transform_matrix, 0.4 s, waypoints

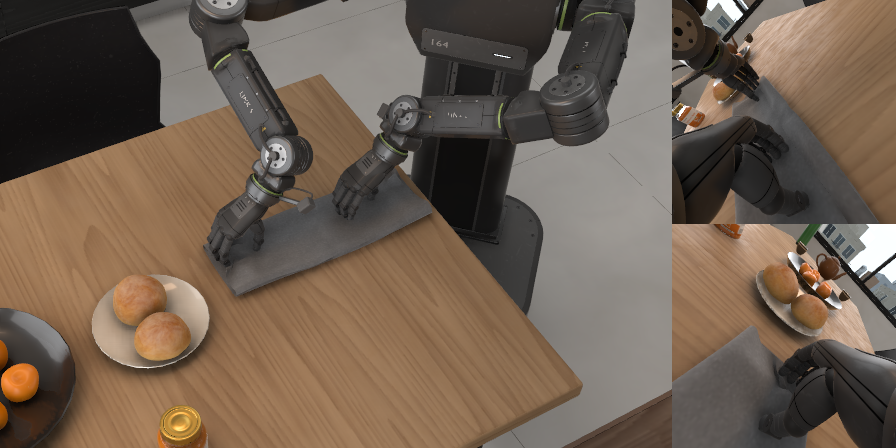R 567 -305 13, 1 0 -100, 74 -68 1, 48, tips 12 9 105, 18 70 105, 3 70 105, -11 70 102, -23 72 92. L 390 -145 13, 0 0 -100, -71 71 0, 48, tips 12 -9 104, 17 -70 105, 3 -70 105, -11 -70 102, -23 -72 92. Camera 1754 118 1490, -65 -14 -74, -26 97 4
right matrix: 0.676 0.737 0.006 0.567 0.737 -0.676 -0.003 -0.305 0.002 0.007 -1.000 0.013; gripper: 0.048; thumb: 0.012 0.009 0.105; index: 0.018 0.070 0.105; middle: 0.003 0.070 0.105; ring: -0.011 0.070 0.102; little: -0.023 0.072 0.092
left matrix: -0.708 -0.706 0.005 0.390 -0.706 0.708 -0.001 -0.145 -0.003 -0.004 -1.000 0.013; gripper: 0.048; thumb: 0.012 -0.009 0.104; index: 0.017 -0.070 0.105; middle: 0.003 -0.070 0.105; ring: -0.011 -0.070 0.102; little: -0.023 -0.072 0.092

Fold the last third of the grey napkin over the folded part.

right matrix: 0.725 0.688 0.012 0.559 0.689 -0.725 -0.006 -0.317 0.005 0.013 -1.000 0.012; gripper: 0.061; thumb: 0.012 0.002 0.104; index: 0.018 0.074 0.105; middle: 0.004 0.076 0.105; ring: -0.011 0.074 0.102; little: -0.023 0.074 0.092
left matrix: -0.726 -0.688 0.011 0.382 -0.688 0.726 -0.012 -0.154 0.000 -0.016 -1.000 0.012; thumb: 0.013 -0.009 0.104; little: -0.023 -0.071 0.091
